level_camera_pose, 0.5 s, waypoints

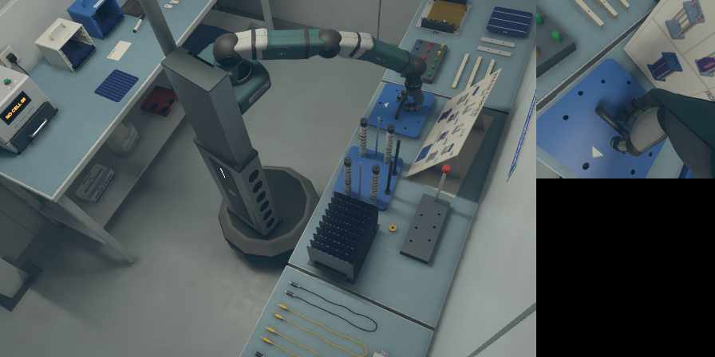R 324 1503 1228, -53 80 28, 71 60 -37, 30, tips 15 24 124, 24 69 125, 6 70 125. Base. Camera 1564, -14 85 52, 99 16 0
R581876557447580528571560463030t500500500i500500500m500500500 B500500500

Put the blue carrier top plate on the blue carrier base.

R581876557447580528571560463014t500509500i500493500m500490500
